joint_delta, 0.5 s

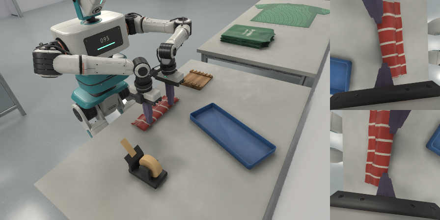R joints 108 19 -114 86 -71 74 145, 494 -81 28, 0 0 -100, 99 11 0, 0. L joints 90 23 -88 90 -90 92 -17, 479 75 28, 0 0 -100, -99 -11 0, 0. Torso joints 301. Base. Camera 1065 -519 659, -57 53 -63, 73 68 -8

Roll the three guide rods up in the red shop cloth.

R510507503521502503513500 L507503505511507508509500
